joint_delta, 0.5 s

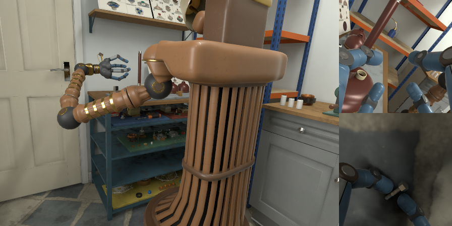R joints 28 -2 9 55 0 -53 -44, 342 -446 6, -1 0 -100, 99 12 -1, 18, tips 0 -19 163, 145 0 157, 0 18 163, -145 0 158. L joints 56 64 -59 101 147 -68 113, 634 139 1068, -12 -99 8, -17 10 98, 62, tips 0 41 179, 40 0 179, 0 -41 179, -40 0 179. Torso joints 41. Base. Camera -690 767 1123, 77 -59 -24, -60 -80 6

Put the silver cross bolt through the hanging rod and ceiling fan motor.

R494492494510501497511508t500496500i500500500m500504500r499500500 L500500500500500500500501i500500500m500500500r500500500 B500500500
